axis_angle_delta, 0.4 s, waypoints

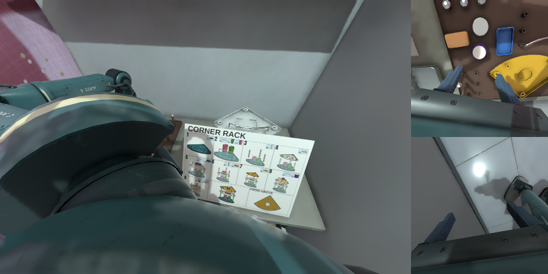R 32 -376 443, 1 -3 -100, -53 85 -3, 110. L 140 620 969, 0 0 -100, -41 91 0, 70. Base. Head 52 46. Camera 79 63 1383, 43 55 -72, 78 -62 0

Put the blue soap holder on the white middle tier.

right position: 0.0 0.0 0.0
left position: -7.6 3.8 -7.1; rotation: 0.00 0.00 1.00 16.9
base: 0.0 0.0 0.0
